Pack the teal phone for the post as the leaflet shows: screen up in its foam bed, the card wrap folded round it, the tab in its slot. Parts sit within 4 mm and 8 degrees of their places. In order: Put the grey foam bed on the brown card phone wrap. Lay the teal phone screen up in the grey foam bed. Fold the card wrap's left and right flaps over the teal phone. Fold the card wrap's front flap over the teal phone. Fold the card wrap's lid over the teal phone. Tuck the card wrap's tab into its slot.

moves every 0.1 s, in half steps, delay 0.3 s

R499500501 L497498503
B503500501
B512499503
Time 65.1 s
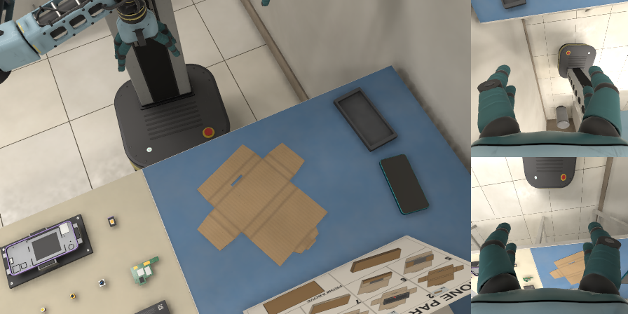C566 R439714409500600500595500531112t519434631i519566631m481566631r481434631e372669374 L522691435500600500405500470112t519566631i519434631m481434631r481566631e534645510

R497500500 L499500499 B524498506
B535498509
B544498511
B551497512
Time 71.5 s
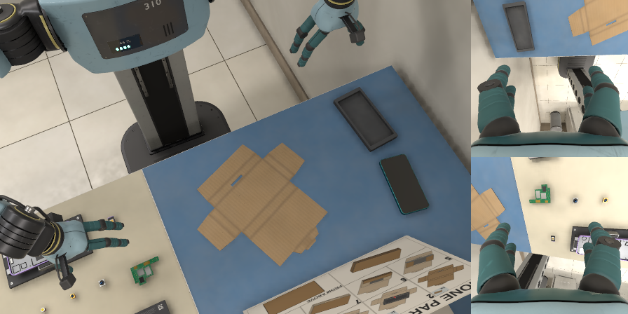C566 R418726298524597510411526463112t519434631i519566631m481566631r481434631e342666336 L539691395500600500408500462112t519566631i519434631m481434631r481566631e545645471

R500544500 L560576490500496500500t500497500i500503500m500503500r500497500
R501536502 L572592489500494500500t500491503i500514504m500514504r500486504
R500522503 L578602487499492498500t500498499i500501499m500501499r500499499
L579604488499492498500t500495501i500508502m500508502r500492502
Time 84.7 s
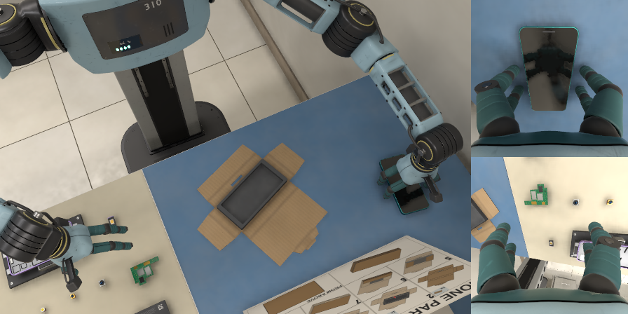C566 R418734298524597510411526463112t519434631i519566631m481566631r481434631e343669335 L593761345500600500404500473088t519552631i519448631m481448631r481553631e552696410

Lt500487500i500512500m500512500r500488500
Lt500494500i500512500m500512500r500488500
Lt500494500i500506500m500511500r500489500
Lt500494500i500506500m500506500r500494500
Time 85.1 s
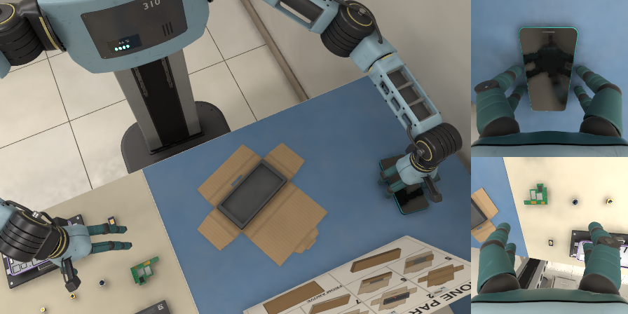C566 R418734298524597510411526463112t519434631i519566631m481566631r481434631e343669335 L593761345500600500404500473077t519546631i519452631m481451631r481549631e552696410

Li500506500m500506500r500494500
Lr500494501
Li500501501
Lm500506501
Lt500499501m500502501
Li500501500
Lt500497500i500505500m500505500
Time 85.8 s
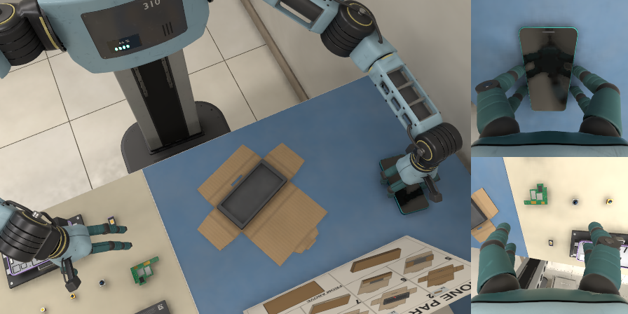C566 R418734298524597510411526463112t519434631i519566631m481566631r481434631e343669335 L593761345500600500404500473069t519541631i519456631m481456630r481544631e552696410

Lt500492500i500513500m500513500r500488500
Lt500487499i500520499m500520499r500480499
Lt500486498i500521498m500522498r500479498
Lt500485498
L500510503
L491496504t500487499i500520498
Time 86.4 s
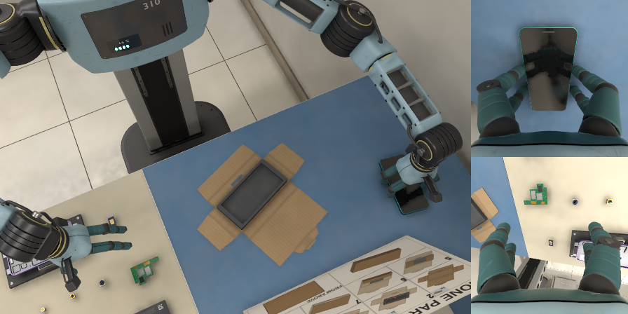C566 R418734298524597510411526463112t519434631i519566631m481566631r481434631e343669335 L593761345500600500404500473067t519540631i519457631m481457631r481541631e552696409

L478480504
L451464502500506500500
L421452502500516500500
L397456502500524500500t500489499i500516498m500517498r500486498
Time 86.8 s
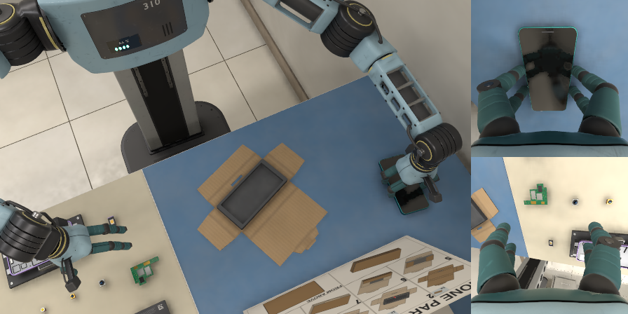C566 R418734298524597510411526463112t519434631i519566631m481566631r481434631e343669335 L592761345500600500404500473066t519539631i519457631m481458631r481540631e552696410

L387462502498530501500t500492499i500511499m500511499r500490499e508508537
L381470501500534503500t500494499i500507499m500508499r500493499
L380476500501536502500t500495500i500505500m500505500r500495500
L377482499501538502500t500496500i500503500m500503500r500497500
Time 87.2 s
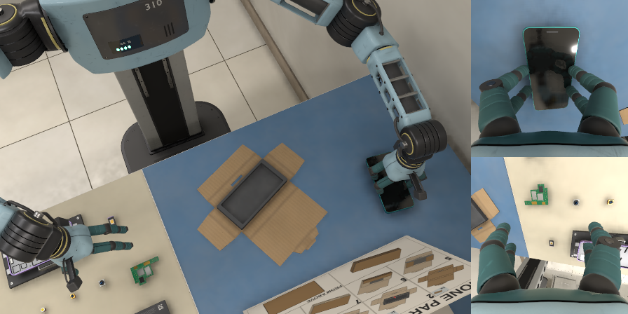C566 R419734298524597510411526463112t519434631i519566631m481566631r481434631e343669335 L582755345501600500402501480057t519535631i519462631m481463631r481536631e555696418

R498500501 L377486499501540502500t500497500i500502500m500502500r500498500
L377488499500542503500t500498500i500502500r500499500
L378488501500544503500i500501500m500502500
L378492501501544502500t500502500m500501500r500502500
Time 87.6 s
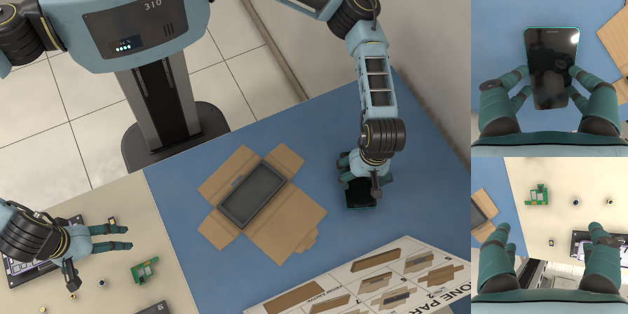C566 R419734298524597510411526463112t519434631i519566631m481566631r481434631e343669335 L561751345501600500400501501058t519536631i519462631m481462631r481536631e556697422

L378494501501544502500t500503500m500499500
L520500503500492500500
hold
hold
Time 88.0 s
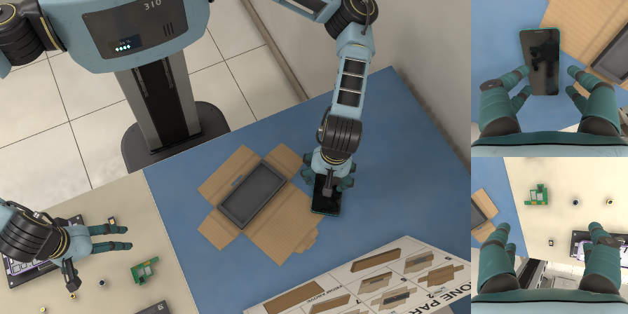C566 R418734298524597510411526463112t519434631i519566631m481566631r481434631e343669335 L541749345501600499403501526055t519534631i519463631m481464631r481536631e555699420

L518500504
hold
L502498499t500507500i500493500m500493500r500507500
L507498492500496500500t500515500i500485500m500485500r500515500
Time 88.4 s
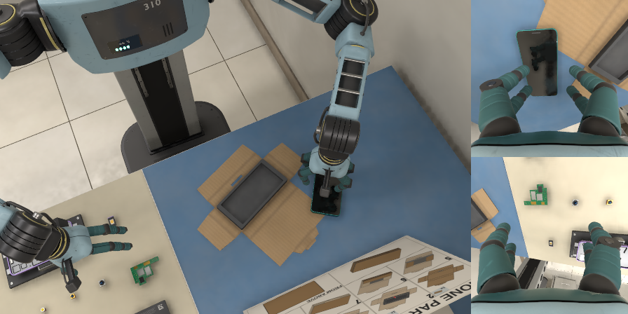C566 R418734298524597510411526463112t519434631i519566631m481566631r481434631e343669335 L543750345500600500403500523058t519537631i519463631m481463631r481537631e555698421

L515498486500492500500t500514500
L518496484500490500500
L515496486500492500500
hold
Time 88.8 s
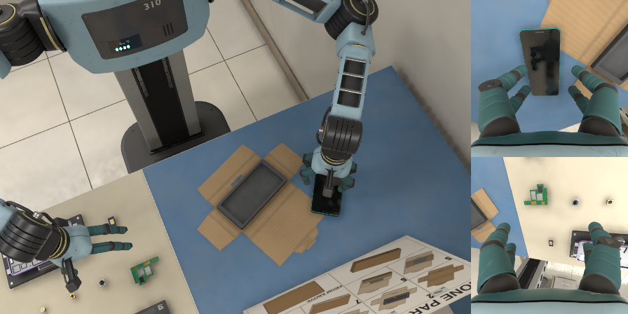C566 R418734298524597510411526463112t519434631i519566631m481566631r481434631e343669335 L544750344500600500402501522070t519543631i519457631m481458631r481543631e555698421

hold
hold
hold
hold
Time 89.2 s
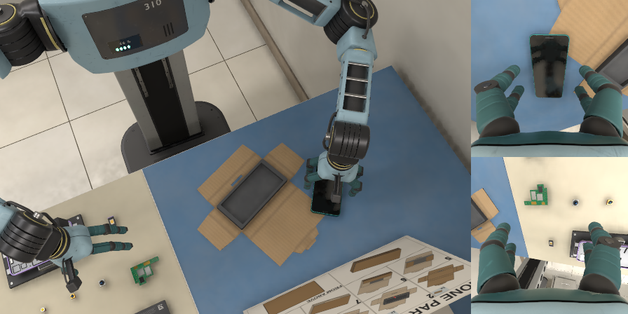C566 R418734298524597510411526463112t519434631i519566631m481566631r481434631e343669335 L546749342500600500402500517088t519552631i519448631m481449631r481552631e554698418

hold
L498500501
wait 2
L500504503
L500524510
L503546518
L502558519
L502556513
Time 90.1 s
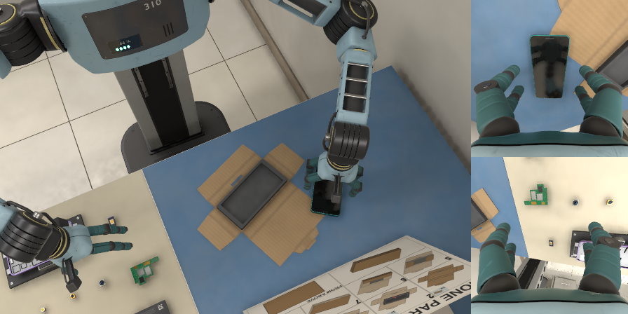C566 R418734298524597510411526463112t519434631i519566631m481566631r481434631e343669335 L546750342500600500402500517088t519552631i519448631m481448631r481552631e554698418

L500546507
L500534503
hold
hold
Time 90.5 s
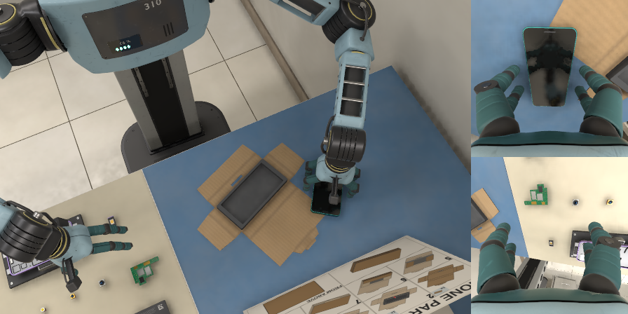C566 R418734298524597510411526463112t519434631i519566631m481566631r481434631e343669335 L547759344500600500401500517088t519552631i519448631m481448631r481552631e554700420

L498510501500500500500t500488500i500512500m500512500r500488500
Lr500488500
L500510503t500488500m500513500r500487500
Lt500498500i500503500m500503500r500497500
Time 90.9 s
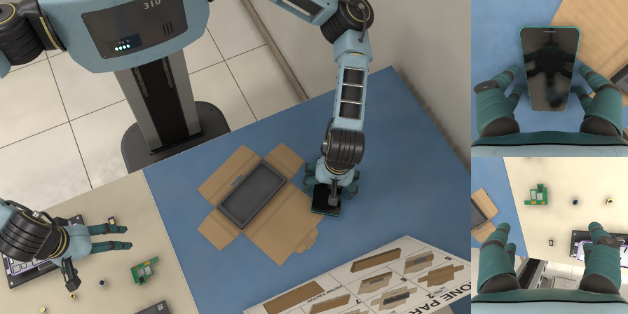C566 R418734298524597510411526463112t519434631i519566631m481566631r481434631e343668335 L547761344500600500402500517088t519552631i519448631m481448631r481552631e553701420

Lt500493500i500510500m500511500r500489500
Lt500488500i500518500m500518500r500482500
Lt500485499i500522499m500523499r500477499
hold
Lt500486499i500521498m500521498r500479498
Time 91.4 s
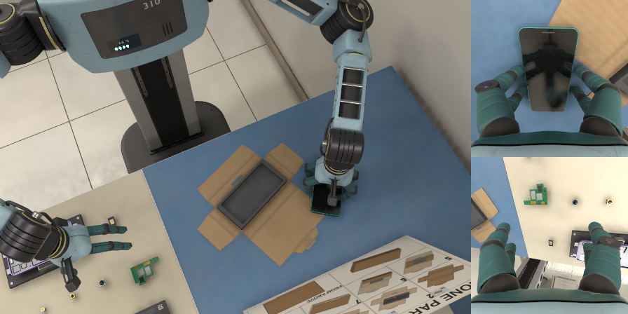C566 R418734298524597510411526463112t519434631i519566631m481566631r481434631e343669335 L546761344500600500402500517075t519545631i519454631m481454630r481546631e553701420

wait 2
L495494504500502500500
L485476504500504500500
L460458503500510500500
L434444502500518500500
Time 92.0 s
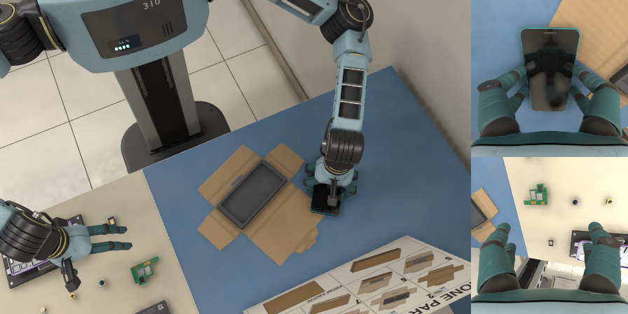C566 R418734298524597510411526463112t519434631i519566631m481566631r481434631e343669335 L546761344500600500402500517066t519541631i519459631m481459631r481541631e553701420

L407448502500526500500
L396458501500532500500
L388470501500536500500
L386478501501538502500
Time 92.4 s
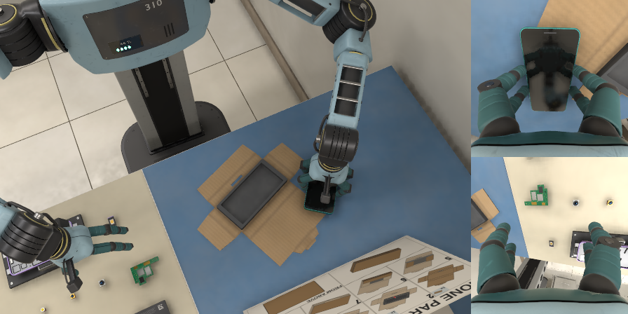C566 R419734298524597510411526463112t519434631i519566631m481566631r481434631e343669335 L541756344500600500403500522066t519540631i519459631m481459631r481540631e554700420

L386484501501540502500
L386488501501538502500
L386494501500536500500e463524450
L391496501500532500500
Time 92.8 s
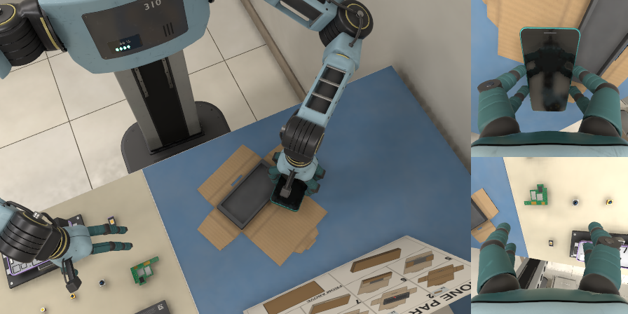C566 R418734298524597510411526463112t519434631i519566631m481566631r481434631e343669335 L522750344500600500409501542066t519540631i519459631m481459631r481540631e552702415

L404498502498526501500
L420498503500518503500
L438500501500510503500
L454500502
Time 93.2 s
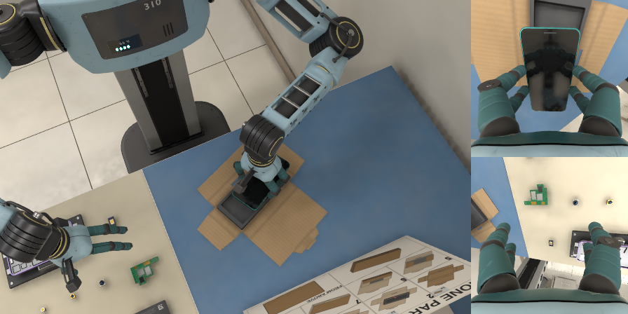C566 R418734298524597510411526463112t519434631i519566631m481566631r481434631e343668335 L503749344501600500420500561066t519540631i519459631m481459631r481540631e546705406

L474500502500502500500
hold
hold
hold
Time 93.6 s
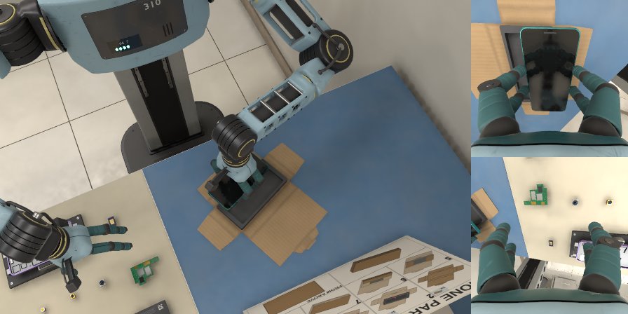C566 R418734298524597510411526463112t519434631i519566631m481566631r481434631e343668335 L491749344500600500426500567066t519540631i519459631m481459631r481540631e541707401

L524506495
L545514486
L558526481498498501500
L556532481
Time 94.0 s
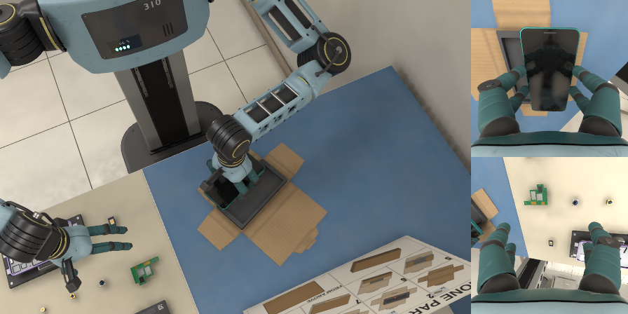C566 R418734298524597510411526463112t519434631i519566631m481566631r481434631e343668335 L489749344500600500426500567066t519540631i519459631m481459631r481540631e540707400

L540532487
L524528495500500500500
L510518500
L504508502t500490500i500516499m500516499r500485499
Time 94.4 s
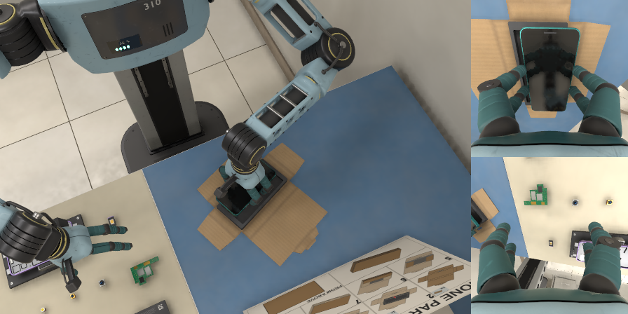C566 R418734298524597510411526463112t519434631i519566631m481566631r481434631e343668335 L497753341499600500426500567066t519540631i519459631m481459631r481540631e542707403

Lt500497500i500505500m500505500r500495500
Lt500501500i500499500m500499500r500501500
Lt500503500i500497500m500497500r500503500
Lt500505500i500495500m500495500r500505500
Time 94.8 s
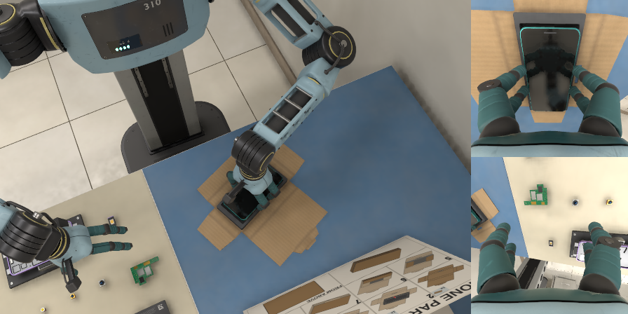C566 R418734298524597510411526463112t519434631i519566631m481566631r481434631e343668335 L500757340499600500426499567066t519541631i519459631m481459631r481540631e543707404

Lt500517500i500483500m500483500r500517500
Lt500518500i500482500m500482500r500519500
Lm500486500r500515500
Lm500494500
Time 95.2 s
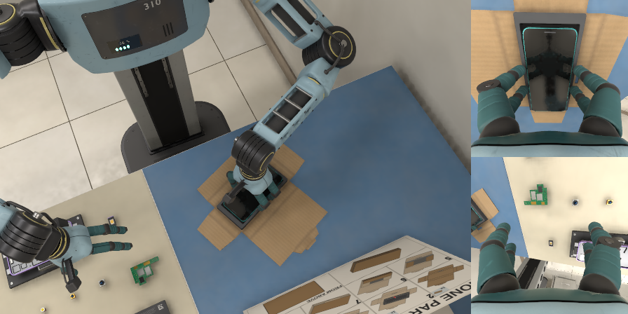C566 R418734298524597510411526463112t519434631i519566631m481566631r481434631e343668335 L500757340499600500426500567072t519544631i519456631m481456631r481543631e543707404

Li500498500r500502500
hold
hold
L530500533t500494500i500510500m500510500r500490500
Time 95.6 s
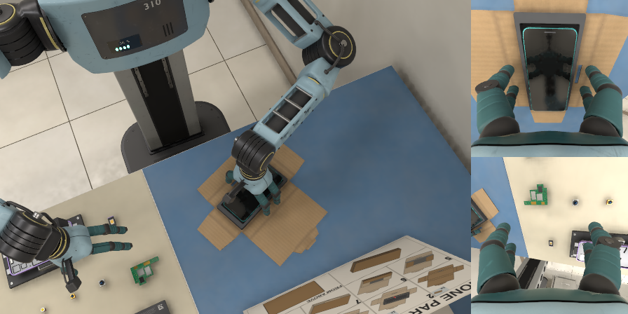C566 R418734298524597510411526463112t519434631i519566631m481566631r481434631e343668335 L500757340499600500426500567107t519562631i519438631m481438631r481562631e543707404

L556498561t500489500i500511500m500511500r500488500
L554498559t500488500i500511500m500511500r500489500
Lt500488500i500510499m500510499r500489499
L510500513t500488500i500511500m500510500r500489500
Lt500488500i500511500m500511500r500489500
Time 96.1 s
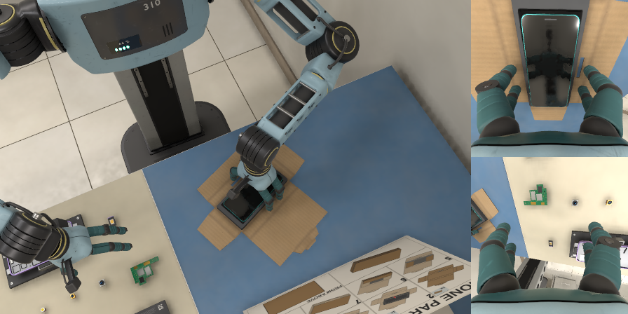C566 R418734297524597510411526463112t519434631i519566631m481566631r481434631e343668335 L504757344499600500426500567095t519556631i519445632m481445632r481555632e546706409

Lt500498500i500503500m500503500r500497500
Lt500496500i500507500m500507500r500493500
Lt500493499i500511499m500512499r500488499
Lt500492499i500512499m500513499r500487499
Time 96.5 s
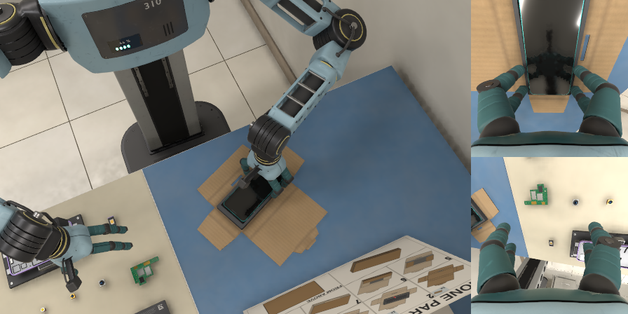C566 R418734298524597510411526463112t519434631i519566631m481566631r481434631e343668335 L508757348499600500426500567068t519542631i519457631m481457631r481543631e549705413

hold
hold
Lt500494500m500512499r500487499
Lt500496501i500508500m500510500r500490500
Lt500498501i500504500m500506500r500493500
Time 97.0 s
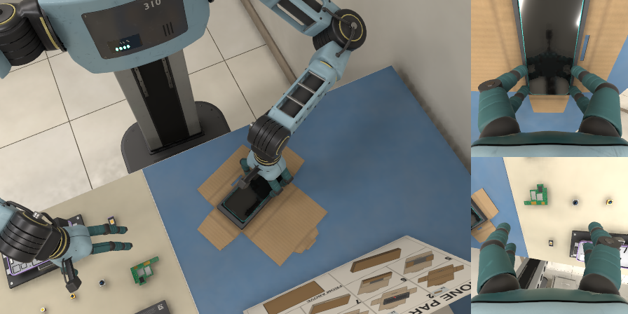C566 R418734298524597510411526463112t519434631i519566631m481566631r481434631e343668335 L508757348499600500426499567063t519539630i519460631m481459631r481541631e549705413

hold
L498500501
L497502500
L496502498
L495500496t500498500i500504500m500505500r500495500
Lt500499500i500501500m500502500r500498500
Lt500501500i500499500m500499500r500501500
Lt500509500i500491500m500491500r500509500
Lt500521500i500480500m500479500r500521500
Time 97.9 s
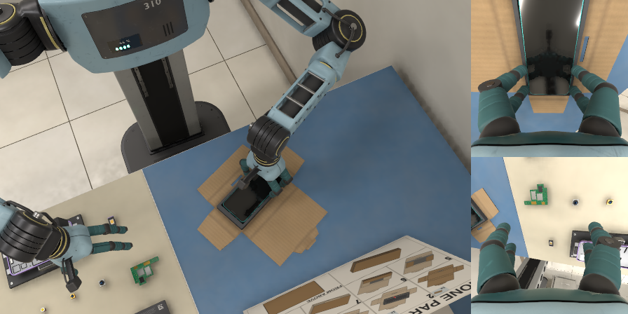C566 R418734298524597510411526463112t519434631i519566631m481566631r481434631e343668335 L508757348499600500426499567064t519540631i519459631m481458631r481541631e549705412

Lt500520500i500480500r500519500
hold
Lr500506499
hold
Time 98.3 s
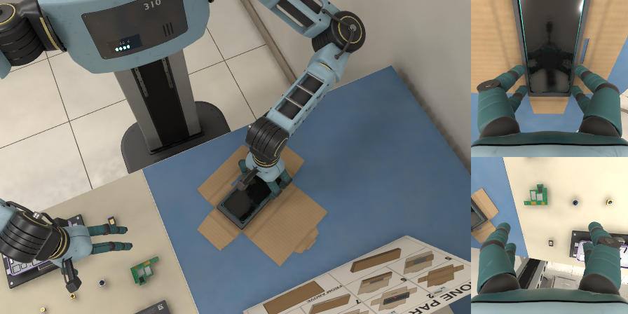C566 R418734298524597510411526463112t519434631i519566631m481566631r481434631e343668335 L507757347499600500426499567080t519548632i519453632m481452632r481548632e548705412

hold
Lr500501500
Lt500505498i500494498m500494498r500506498
Lt500517493i500483493m500483493r500517493
Lt500527486i500473486m500473486r500527486
Lt500527484i500473484m500472484r500527484
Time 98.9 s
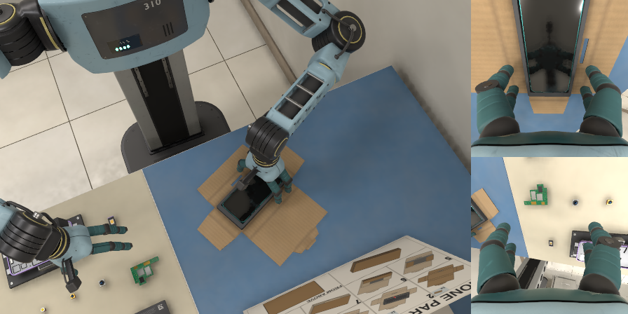C566 R418734298524597510411526463112t519434631i519566631m481566631r481434631e343668335 L507757347499600500426500567107t519562631i519439631m481439631r481561631e548705412

Li500481487m500480487r500519487
Lr500510492
hold
hold
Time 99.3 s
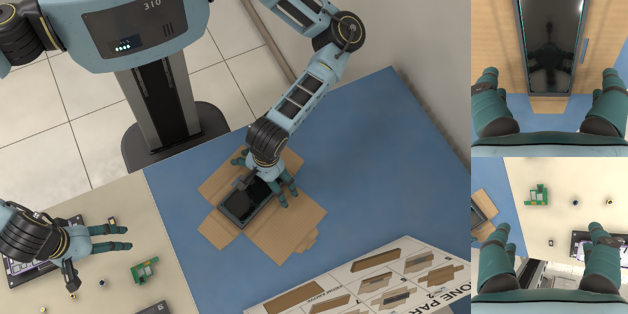C566 R418734298524597510411526463112t519434631i519566631m481566631r481434631e343668335 L507757347499600500426500567112t519587619i519416621m481416621r481584621e548705412

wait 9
L504474502t500495504i500505504m500506504r500494504
L511446502500496503500t500488508i500512508m500513508r500488508e507490500
L522430503500478513500t500488507i500513508r500487508
R505498504t500505500i500495500m500495500r500505500 L532432503501458524500t500489506i500512508m500512507r500488508
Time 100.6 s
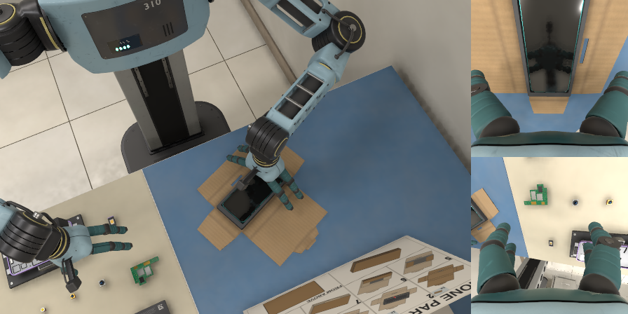C566 R418734298524597510411526463112t519434631i519566631m481566631r481434631e343668335 L507757347499600500426500567112t519594613i519406613m481405613r481592615e548705412

R529502506500498500500 L541442504502444533500t500489507i500512508m500512508r500490507
R560506507502494499500t500510500i500490500m500490500r500510500 L545452504502438536500t500488508i500511507m500512508r500486508
R593510508502490496500t500512500i500489500m500489500r500511500 L548464504503438538500t500488507i500514507m500512507r500486506
R614514509502486493500t500511500i500489500m500489500r500511500 L548472504502438539500t500487505i500514505m500513505r500486504
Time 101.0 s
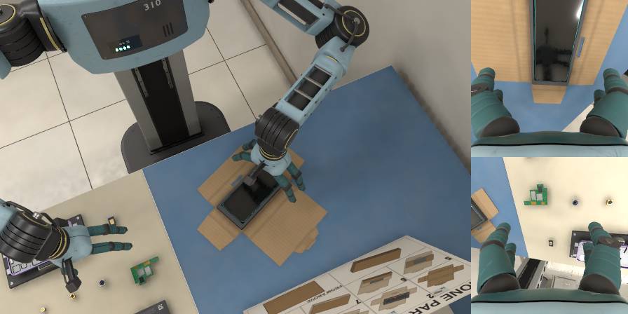C566 R418734298524597510411526463112t519435631i519565631m481565631r481435631e343669335 L510747347493600499419495558112t519581621i519418621m481418621r481580623e551703414

R627516510502484493500t500511500i500489500m500489500r500511500 L549478506502438539500t500488502i500512503m500512503r500489502
R630518510502482493500t500511493i500489496m500489496r500511496e609508459 L549482506500438537500t500488501i500511502m500509502r500486501
R631522512502482493500t500511488i500489491m500489491r500511491 L552486506502438536500t500488500i500514501m500514501r500488500
R628524511501482492500t500516482i500486485m500486485r500514485 L552492506502438536500t500488500i500513500m500513500r500488500
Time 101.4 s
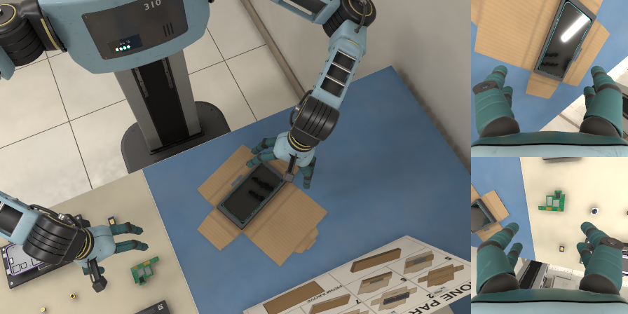C566 R432736298525596513413528459089t519448631i519553631m481553631r481447631e353669329 L517740348472596494407474525112t519567630i519433630m481432629r481565630e555700423

R624530512501484492500t500514486i500485484m500485484r500515484 L555496506500438537500t500488500i500511500m500512500r500489500
R617532510501484492500t500511490i500487487m500487487r500513487 L555502506500438537500t500488500i500511500m500511500r500488500
R600534507501488492500t500504496i500491490m500491490r500509490 L558512507502442536500t500488500i500512500m500512500r500488500
R582534506501490494500t500502497i500497496m500497496r500503496 L555522506501446532500t500488500i500512500m500512500r500489500
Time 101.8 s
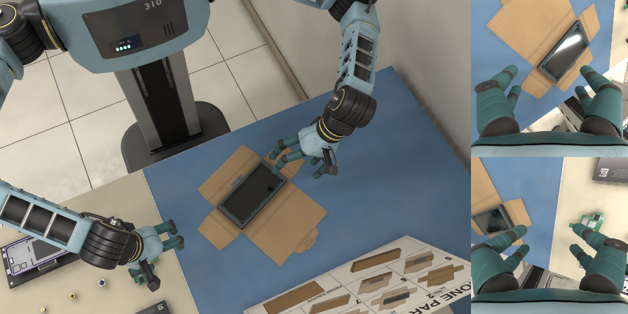C566 R454740300526595518419532451059t519464620i519539624m481539624r481461624e372671323 L526738348456588482412454490088t519551631i519447631m481446631r481551631e557697434

R556534505i500498497m500498497r500502497 L541530504500462523500t500488500i500511500m500512500r500488500
R532532503498498497500t500502499i500498499m500498499r500502499 L522530503500478513500t500489500i500512500m500512500r500488500
R514522502t500505498i500493497m500493497r500507497 L510520503t500495500i500512500m500512500r500495500
Rt500500501i500499500m500499500r500501500 Lt500496500i500505500m500505500r500495500
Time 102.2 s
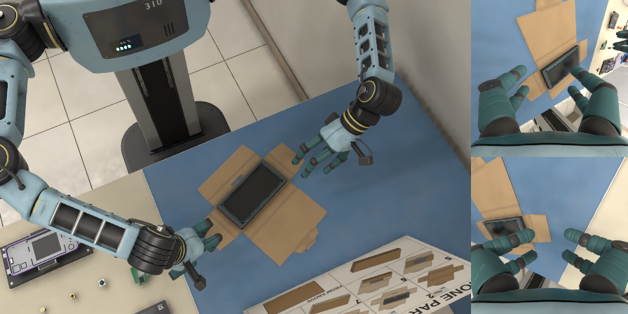C566 R473745301528593522424535445036t519474610i519526611m481526611r481474611e390677322 L536739348447577465433437461060t519536631i519460631m481459631r481538631e558693444

Rt500499500i500501500m500501500r500499500 Li500505500m500505500r500496500
L497500502t500494499i500507498m500507498r500491498
Rt500499500 Lt500499500i500502500m500503500r500498500
hold
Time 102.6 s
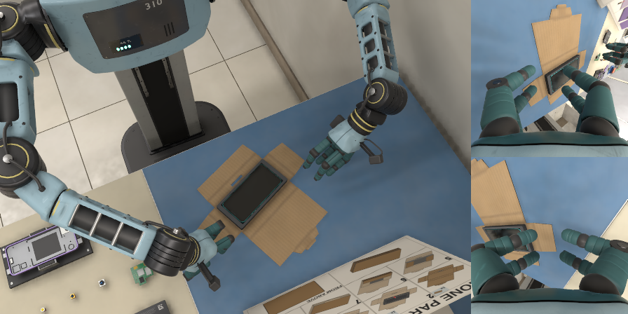C566 R478750302528593522425536444029t519478609i519522609m481522609r481478609e395680323 L539743348446574460441433455039t519527631i519472631m481472631r481529631e558693446

hold
hold
R496498501 L494496499
L494496499500498500500
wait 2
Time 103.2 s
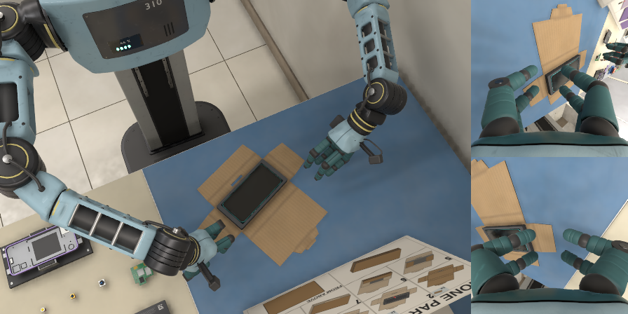C566 R478750302529593522425536444033t519475609i519525609m481525609r481475609e395680323 L539743349446574460441433455034t519525631i519475631m481475631r481525631e558693446

hold
B499496505
B498486519
B497474537
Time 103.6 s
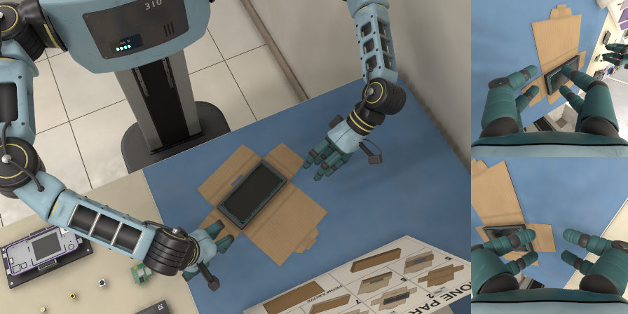C566 R477750302529593522425536444033t519475609i519525609m481525609r481475609e395680323 L539743348447574459441433455034t519525631i519475631m481475631r481525631e558693446

B496466549
B496465550
B496471541
B498483524
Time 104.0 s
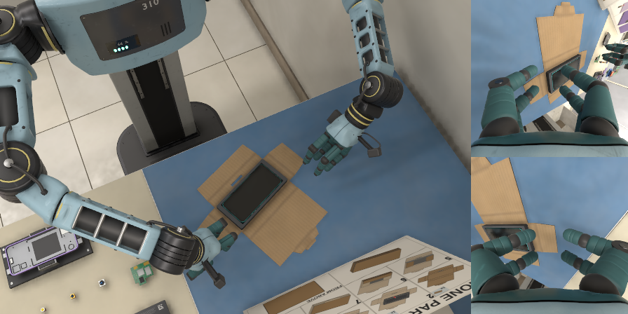C566 R480750303527593523429536440033t519475609i519525609m481525609r481475609e395680319 L538743353449574456444433452034t519525631i519475631m481475631r481525631e551693452

hold
hold
hold
R496498502
